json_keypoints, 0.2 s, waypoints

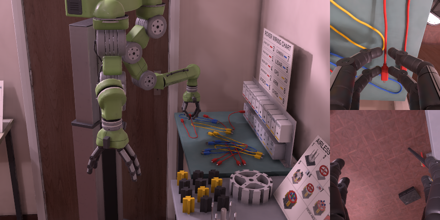R 296 -618 265, 0 0 -100, 100 7 0, 126, tips 18 -74 147, 18 74 147, -18 74 147, -18 -74 147. L 224 422 44, -1 1 -100, -89 -46 0, 7, tips 18 12 147, 18 -12 147, -18 -13 147, -18 13 147. Base. Camera 847 -1629 918, -33 87 -37, 93 36 1
{"right": {"points": [296.6, -617.8, 384.8, 223.5, -622.7, 264.9, 369.2, -612.4, 264.7], "thumb": [18.4, -73.8, 146.7], "index": [18.4, 73.7, 146.7], "middle": [-18.4, 73.7, 146.7], "ring": [-18.4, -73.7, 146.7]}, "left": {"points": [224.9, 420.4, 164.3, 211.9, 415.7, 44.4, 236.0, 428.2, 44.3], "thumb": [18.5, 11.6, 146.8], "index": [18.4, -11.6, 146.7], "middle": [-18.4, -12.8, 147.2], "ring": [-18.4, 13.0, 147.1]}, "base": [0.0, 0.0, 0.000]}

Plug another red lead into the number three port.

{"right": {"points": [296.6, -617.7, 384.8, 223.6, -622.6, 264.9, 369.3, -612.3, 264.8]}, "left": {"points": [228.2, 421.3, 167.4, 215.2, 416.5, 47.4, 239.9, 427.5, 47.4], "thumb": [18.5, 12.0, 146.8], "middle": [-18.4, -2.8, 143.2], "ring": [-18.4, 3.0, 143.1]}, "base": [0.1, 0.1, 0.000]}
